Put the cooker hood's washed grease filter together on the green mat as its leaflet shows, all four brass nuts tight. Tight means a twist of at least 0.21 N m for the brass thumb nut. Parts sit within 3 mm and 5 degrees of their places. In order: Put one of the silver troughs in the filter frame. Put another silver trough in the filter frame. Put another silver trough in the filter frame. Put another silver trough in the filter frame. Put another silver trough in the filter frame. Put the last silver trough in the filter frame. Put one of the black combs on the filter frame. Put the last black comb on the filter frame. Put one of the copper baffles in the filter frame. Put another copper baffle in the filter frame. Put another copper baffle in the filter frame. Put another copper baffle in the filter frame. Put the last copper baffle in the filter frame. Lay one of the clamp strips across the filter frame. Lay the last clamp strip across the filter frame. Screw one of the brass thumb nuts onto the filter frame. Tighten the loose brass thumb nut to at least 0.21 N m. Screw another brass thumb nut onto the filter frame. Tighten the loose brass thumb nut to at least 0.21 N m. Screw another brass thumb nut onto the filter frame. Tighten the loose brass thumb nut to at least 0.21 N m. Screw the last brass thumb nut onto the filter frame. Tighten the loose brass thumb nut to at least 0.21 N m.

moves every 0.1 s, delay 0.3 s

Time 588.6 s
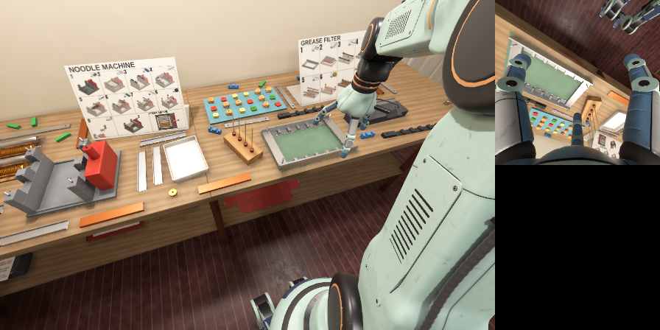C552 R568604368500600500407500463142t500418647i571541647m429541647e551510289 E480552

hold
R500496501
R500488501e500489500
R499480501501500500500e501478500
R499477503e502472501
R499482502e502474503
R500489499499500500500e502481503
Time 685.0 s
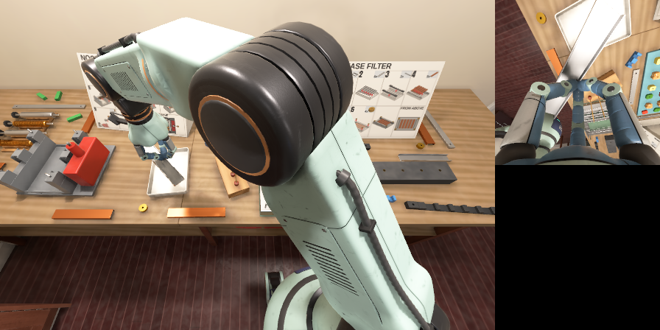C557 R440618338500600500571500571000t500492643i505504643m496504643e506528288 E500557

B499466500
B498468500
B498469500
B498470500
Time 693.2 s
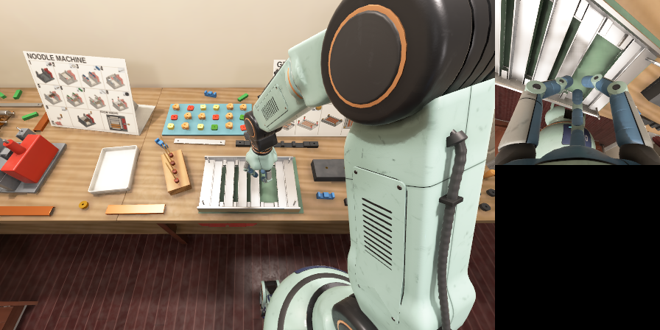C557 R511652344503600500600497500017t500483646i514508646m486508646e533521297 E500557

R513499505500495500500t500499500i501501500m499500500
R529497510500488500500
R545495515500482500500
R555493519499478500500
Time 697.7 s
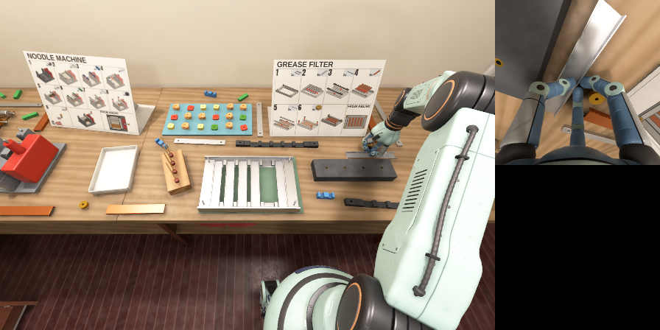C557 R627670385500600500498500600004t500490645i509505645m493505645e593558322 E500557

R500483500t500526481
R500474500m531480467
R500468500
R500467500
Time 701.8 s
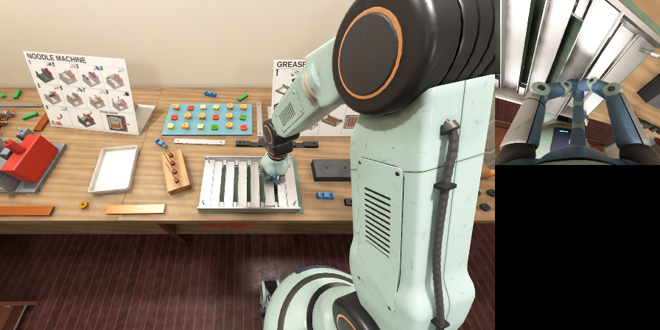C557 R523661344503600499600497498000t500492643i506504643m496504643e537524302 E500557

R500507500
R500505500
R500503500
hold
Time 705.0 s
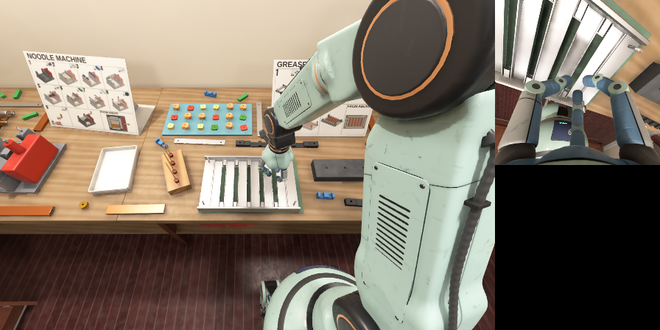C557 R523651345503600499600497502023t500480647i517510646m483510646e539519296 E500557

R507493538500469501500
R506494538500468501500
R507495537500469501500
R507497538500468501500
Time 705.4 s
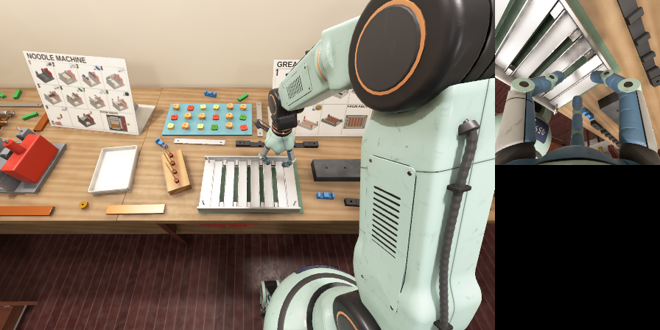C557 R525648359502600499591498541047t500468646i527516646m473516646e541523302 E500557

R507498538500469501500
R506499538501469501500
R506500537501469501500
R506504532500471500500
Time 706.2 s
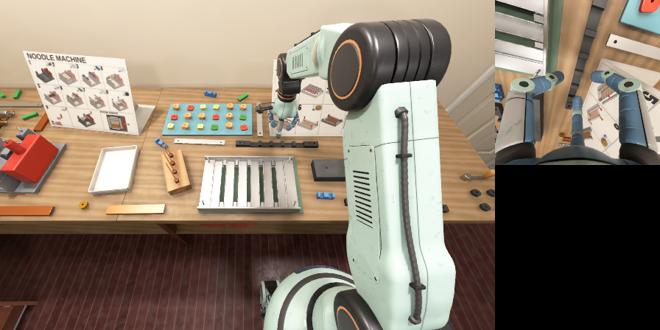C557 R530646392500600499521501598048t500468646i528516646m473516646e543539319 E500557

hold
R500500500
R500500500500500500500
R501502500
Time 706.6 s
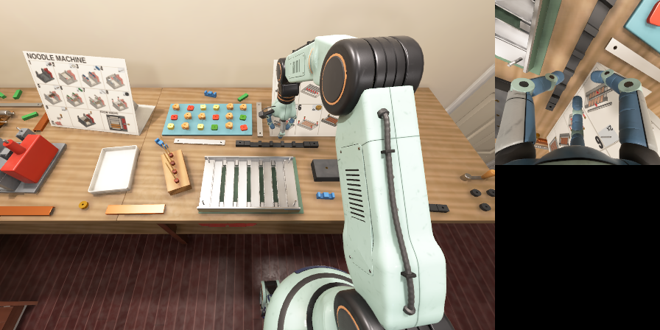C557 R531652396500600500502500600048t500468646i528516646m473516646e543545323 E500557

R506512499500499500500
R512523497500498501500
R512528497500498501500
R509527498500498500500
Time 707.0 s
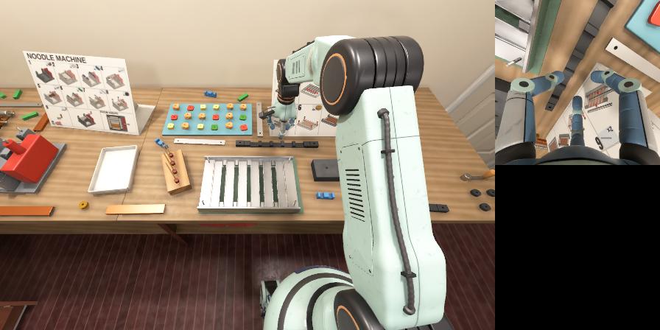C557 R531653396500600500501500600048t500468646i528516646m473516646e543545323 E500557

R504524499
R501520499
R500514500
R500510500
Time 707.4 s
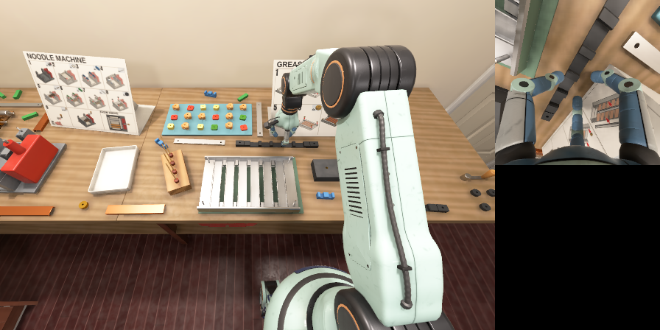C557 R535665395500600500498500600048t500468646i528516646m473516646e545549326 E500557

R500505500
hold
hold
Rt500505500i495498500m504498500
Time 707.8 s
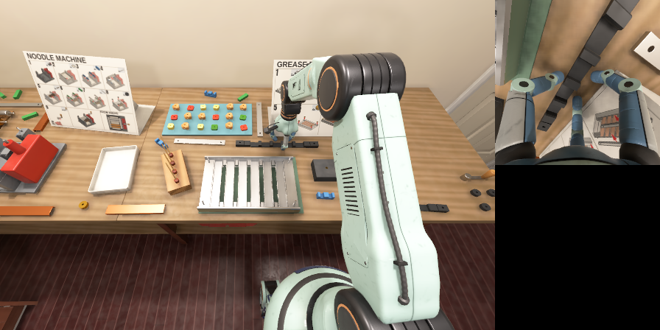C557 R536670395500600500498500600047t500468646i528515646m473515646e545553328 E500557

Rt500512500i490495500m510495500
R500503500
Rt500500499i499499500m501499500
Rt500510495i487492493m513492493
Rt500523487i473484481m527484481
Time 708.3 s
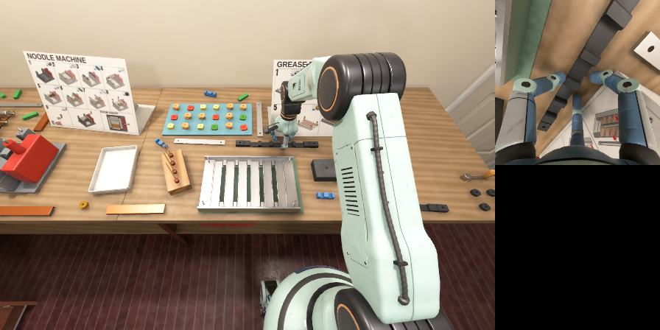C557 R536670395500600500498500600044t500471647i526515646m474515646e545553328 E500557

R500501500t500531481i466480471m534480471
R500499500t500531481i475480477m524480478
R500497500t500534479i482478483m518478483
R500492500t500535479i483478484m516478485
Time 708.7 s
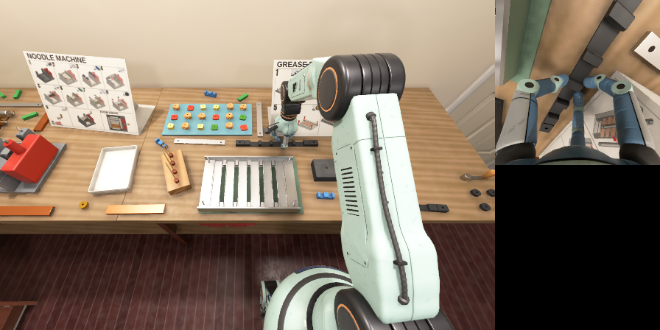C557 R536670395500600500498500600021t500477645i512511642m489511642e545553328 E500557

R500487500t500534479i483477483m516477484
R500478500t500533480i478480478m521480479
R500470500
R500467499
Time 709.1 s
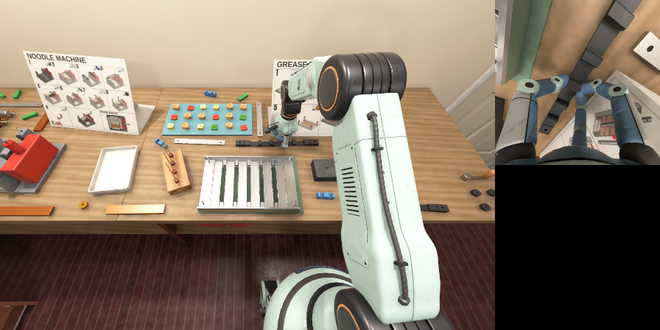C557 R536669395500600500498500600015t500477645i505511640m495511640e545552327 E500557

R500469499
R500481500
hold
hold
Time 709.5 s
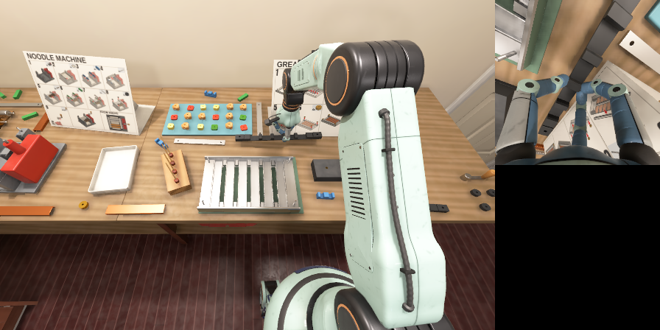C557 R536657395500600500498500600015t500477645i505511640m495511640e546546324 E500557

hold
hold
R491495492
R480490482500500501500
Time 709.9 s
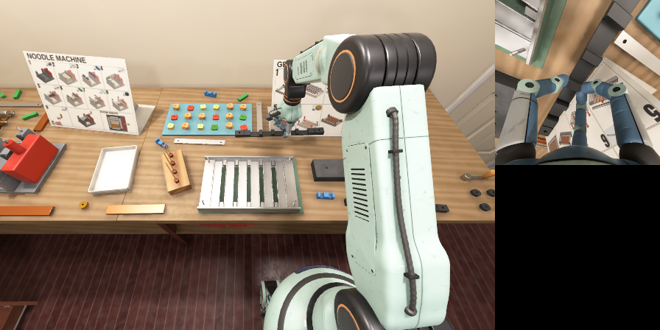C557 R536653395500600500498500600015t500477645i505511640m495511640e546543322 E500557

R470487473499500502500
R463486466
R459487463499500502500
R459492463499501502500
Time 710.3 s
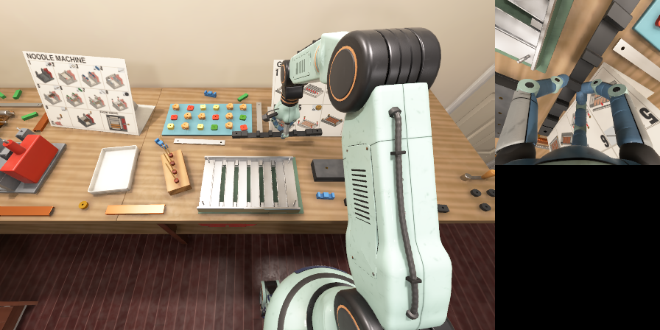C557 R532651391499600500498500600015t500477645i505511640m495511640e544540319 E500557

R463502467498501502500
R469512472
R481519484
R494521495499500501500
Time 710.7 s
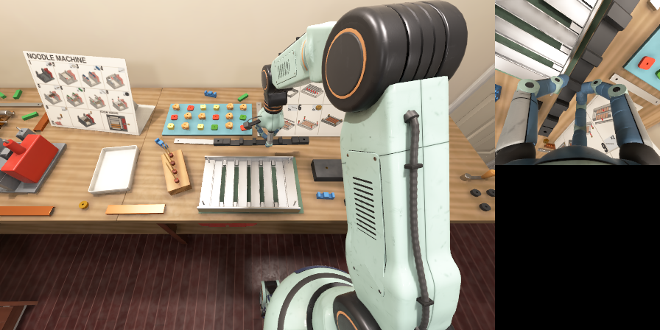C557 R515646375497600499499501600015t500477645i505511640m495511640e537530310 E500557

R500514500
hold
R500500500
hold
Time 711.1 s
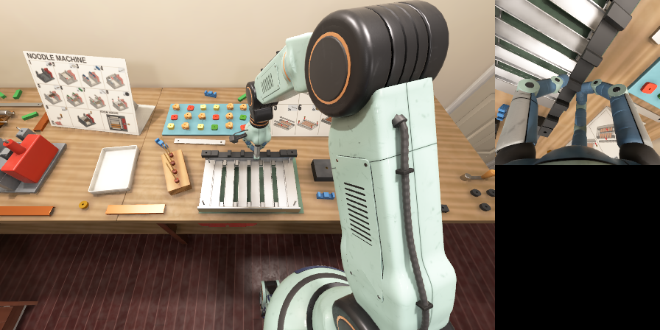C557 R507653367496600498499502600015t500477645i505511640m495511640e533531309 E500557

hold
R500501501500500501500
R499503501500500502500
R499504500
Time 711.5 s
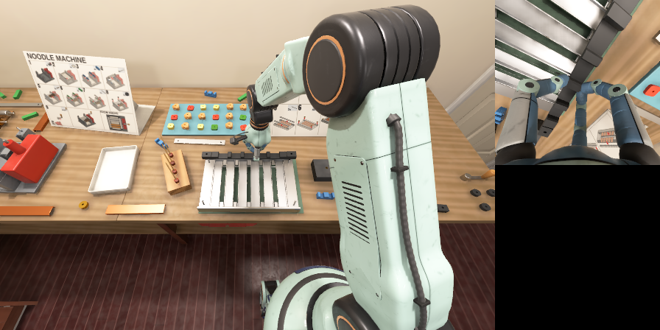C557 R506654367496600497499503600015t500477645i505511640m495511640e533532310 E500557

R500504500
R500504500
R500503500
R500503500
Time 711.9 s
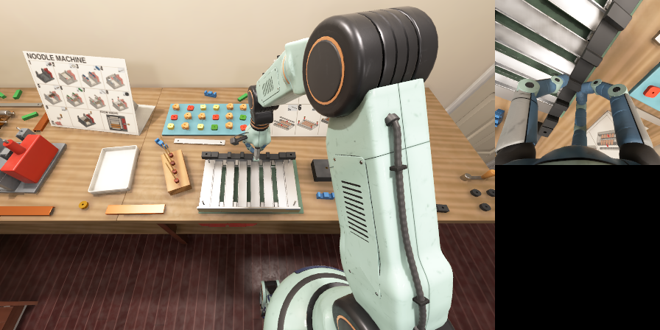C557 R506656367494600497499503600015t500477645i505511640m495511640e533533311 E500557

R500504500
hold
hold
hold
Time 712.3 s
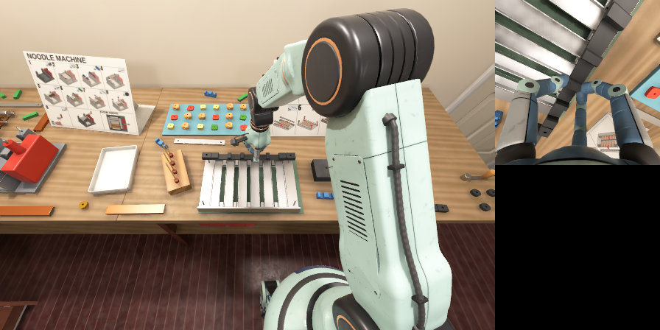C557 R506657368494600497499503600015t500477645i505511640m495511640e533533311 E500557

hold
R500500501
hold
R500500502
hold
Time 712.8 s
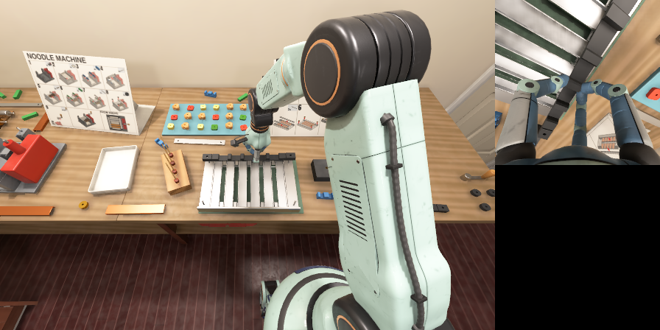C557 R506658368494600497499503600015t500477645i505511640m495511640e532534312 E500557

R499500499
R499500498501500501500
R500500497
R500500496
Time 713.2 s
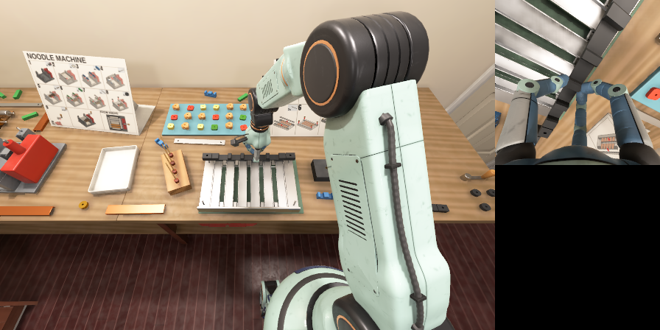C557 R506658368494600497499503600015t500477645i505511640m495511640e533534312 E500557

hold
R501500498
R500501499
R500501500
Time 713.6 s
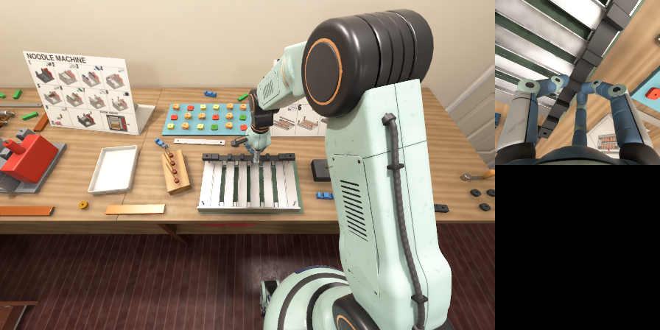C557 R506658367493600498499502600016t500478645i505512640m495512640e533534311 E500557

R500501500
hold
hold
hold
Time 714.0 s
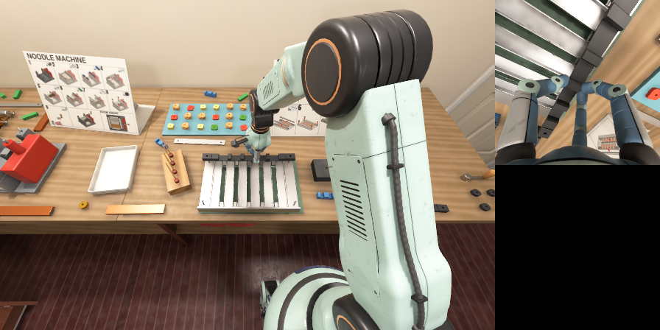C557 R506658367493600498499502600016t500478645i505511640m495512640e533534312 E500557

R500502500
R500505500
R500505501
R500504501
R499503500
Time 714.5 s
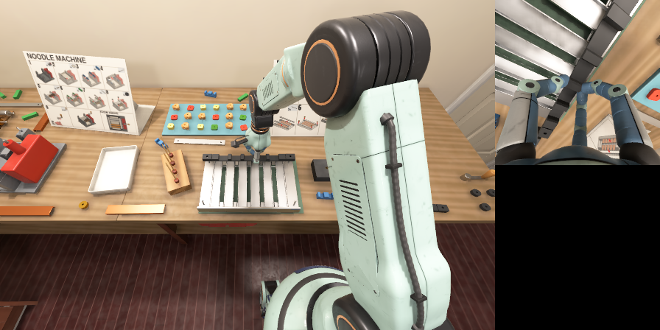C557 R506659367493600498499502600016t500478645i505511640m495512640e533534312 E500557

R499505499
R499506499
R500507498
R500509499
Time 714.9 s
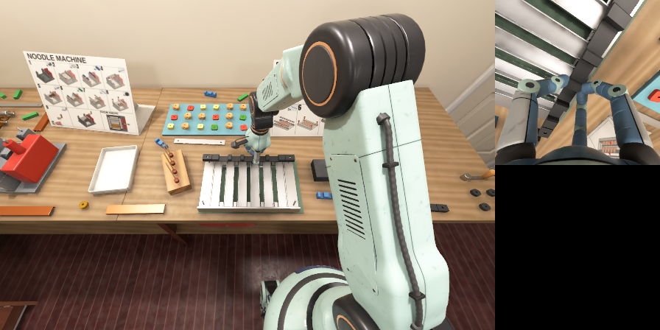C557 R506660368493600498499502600016t500478645i505511640m495512640e532535313 E500557

R500510500
R500511500t500532481
hold
hold
R499505499499499499500
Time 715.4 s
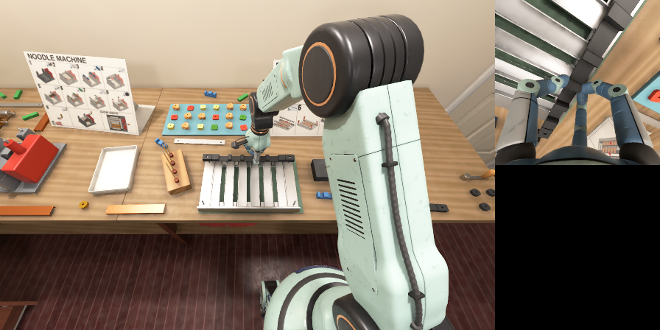C557 R506660368493600498499502600015t500478645i505511640m495512639e532535314 E500557

R499500499
R500498500
R500497500
hold
R499500501
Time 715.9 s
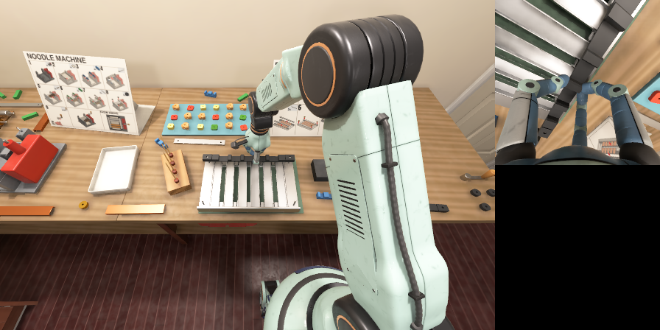C557 R506660367494600497498503600016t500478645i505512640m495512640e532535313 E500557

hold
R499501499
R499501498
R500501498
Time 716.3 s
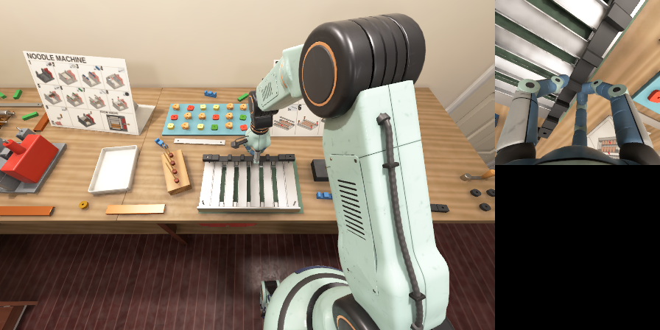C557 R506660368494600497498503600016t500478645i505512640m495512640e532535313 E500557

R500501500
R501502500
R500502501
hold
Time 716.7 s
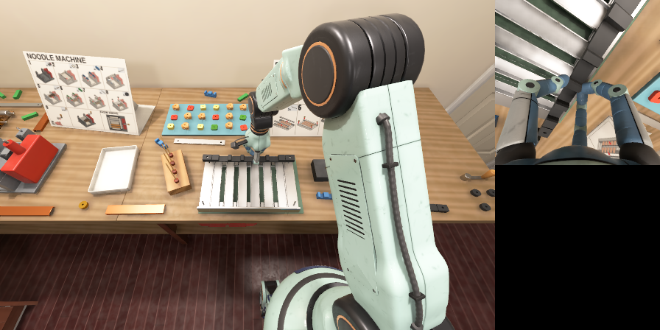C557 R506660367494600498498502600016t500478645i505512640m495512640e532535313 E500557

R499502501
R498503500
R499503499
R500503498
R500504499
R501504500
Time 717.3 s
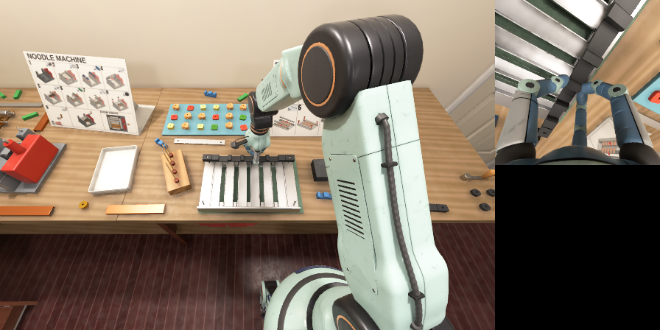C557 R506660368494600497498502600015t500478645i505511640m495512640e532535313 E500557

hold
R500504500
hold
hold
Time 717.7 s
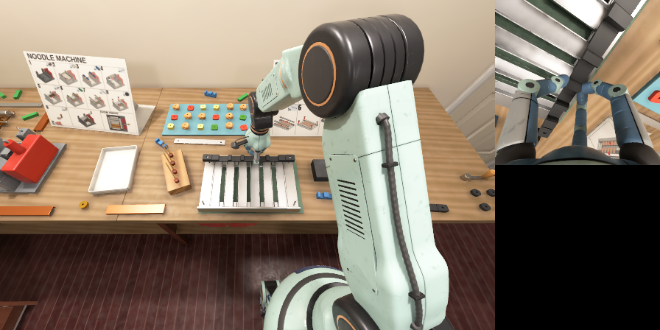C557 R506660368494600498498502600016t500478645i505512640m495512640e532535313 E500557

R500501500
R501498500
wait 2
R500500501
R500501501
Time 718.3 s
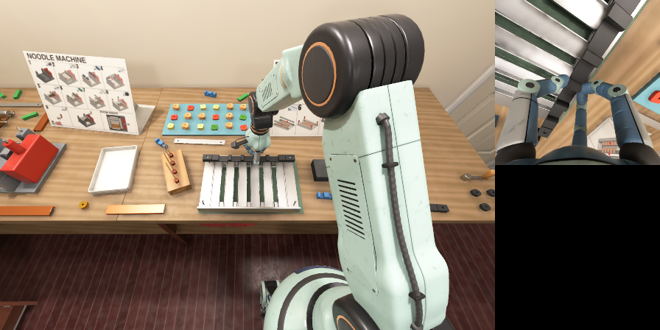C557 R506660367494600497498503600016t500478645i505512640m495512640e532535313 E500557

R500501500
R499501499
R500501498
hold
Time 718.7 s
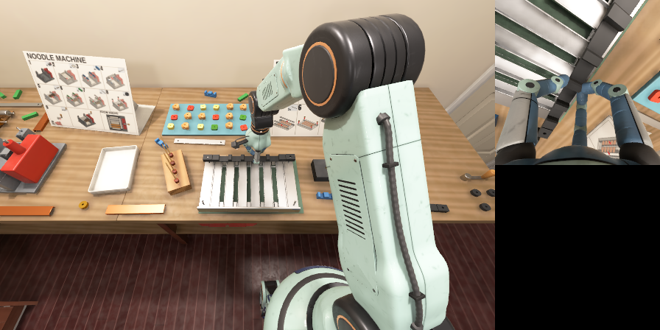C557 R506660368494600497498502600016t500478645i505511640m495512640e532535313 E500557

R501501500
R501502500
hold
R500501500
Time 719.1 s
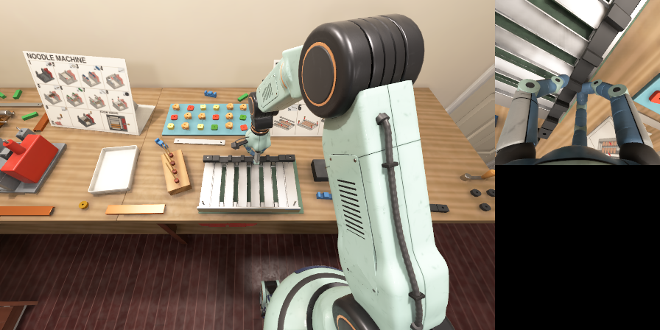C557 R506660367494600498498502600016t500478645i505512640m495512640e532535313 E500557

hold
R500501500
hold
hold
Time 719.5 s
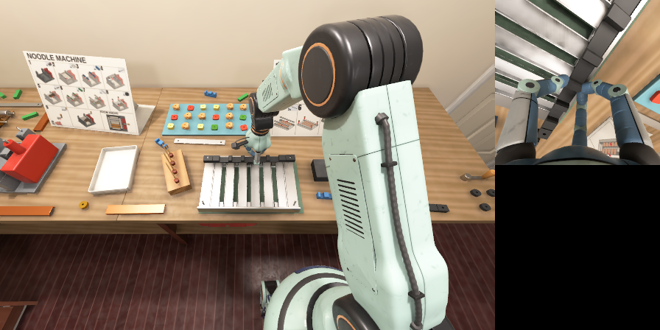C557 R507661368494600497498502600016t500478645i505511640m495512640e532536313 E500557

R500500501
R499500502500499500500
R499501500
R499501499
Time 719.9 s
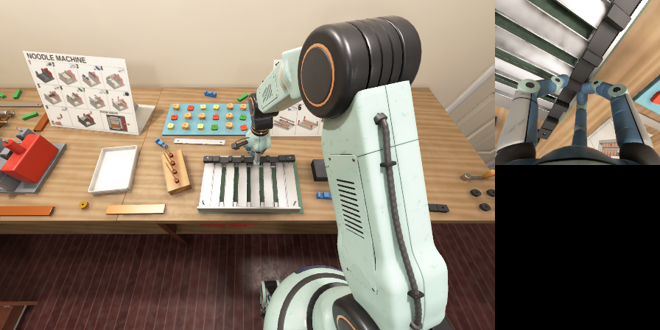C557 R507661368494600497498502600016t500478645i505511640m495512640e532536313 E500557

R500501499
R501501499
R501502500
hold
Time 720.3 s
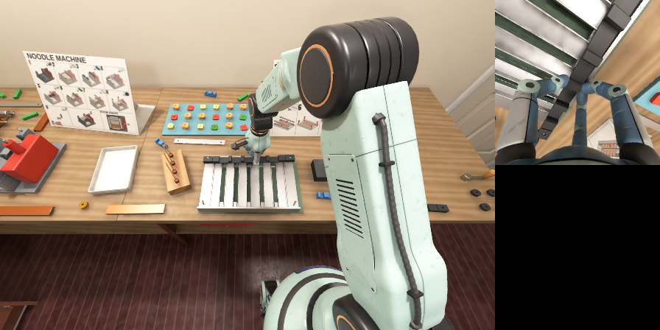C557 R506662368494600497498502600016t500478645i505511640m495512640e532536314 E500557

R500502500
R500502500
hold
hold
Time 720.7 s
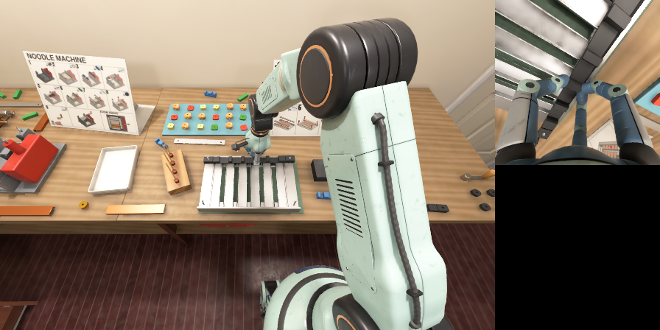C557 R507663368494600497498502600016t500478645i505511640m495512640e532537314 E500557

Rt500517492i488489491m512489491
R500500500t500501500i499500500m501500500
Rt500498500i502501500m498501500
Rt500496499i503502500m497502500
R499499500t500497499
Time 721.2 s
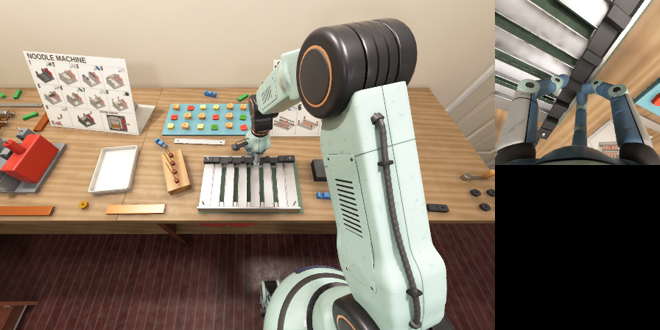C557 R506663368494600498498502600016t500477645i505512640m495512640e532537314 E500557

R500497500
R500493500t500500501i507502503m493502503
R500488500t500500501i511501504m489501504
R500479500t500499501i512501504m488501505
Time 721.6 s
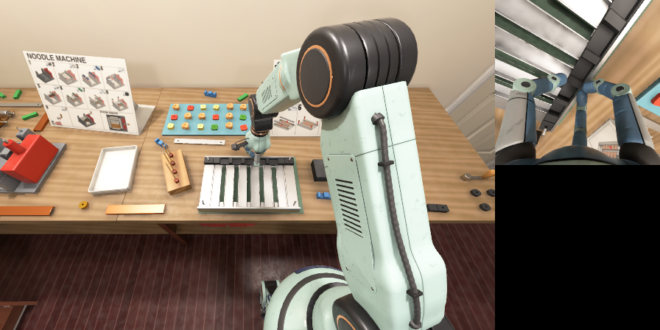C557 R506662368494600497498502600023t500473645i508513641m492513640e532537314 E500557

R500472500t500499501i510500503m490500504
R500473500t500499501m493500502
R500478500i504500501m496500501
R500488500
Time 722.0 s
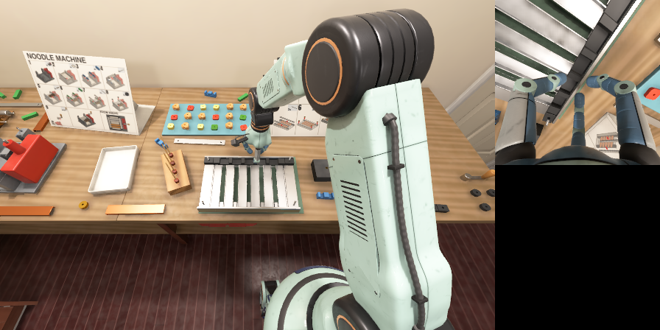C557 R506655368494600498498502600035t500472646i519514645m481514645e533534311 E500557

hold
hold
R513500496t500497500i503502501m496502501
R527499491
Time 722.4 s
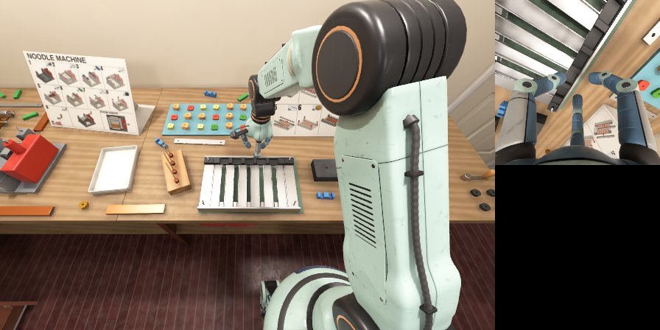C557 R506648368494600498498502600040t500471647i524514646m476514646e534529307 E500557

R541498486501501500500m497501500
R551498482500501499500t500499500
R556498481500501499500
R555498482i501500500
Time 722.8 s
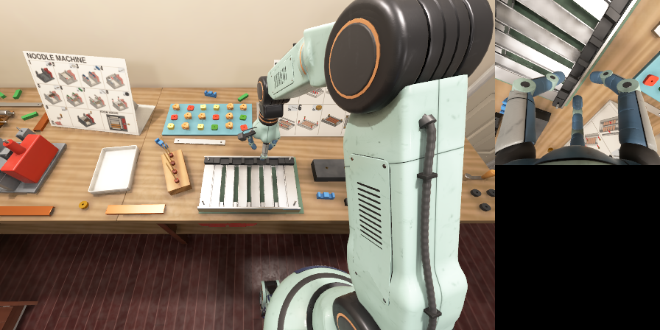C557 R514647365494600498498502600046t500469647i527516647m473516647e537527306 E500557

R555498481500501498500
R555498481
R556499481
R554499482
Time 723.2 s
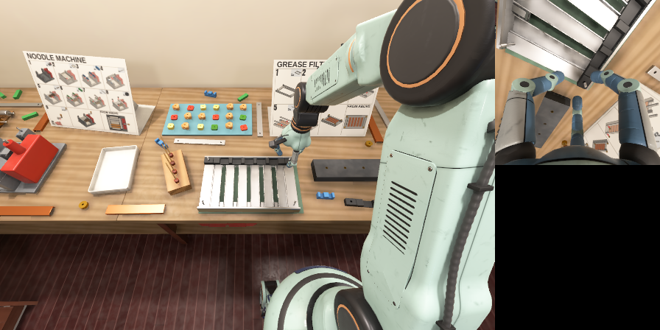C557 R538647358494600499499501600047t500468647i527516647m472516647e548521301 E500557

R554499481500501498500
R555499481
R555499481500501498500
R556499482
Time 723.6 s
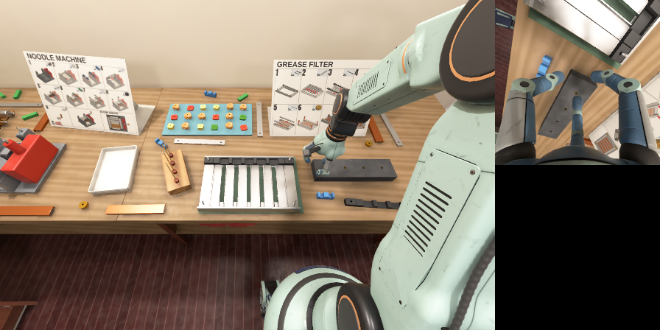C557 R562646350495600499500501600048t500468647i528516647m472516647e558517296 E500557

R556499482500501498500
R555500482
R556500481
R556500481499501498500
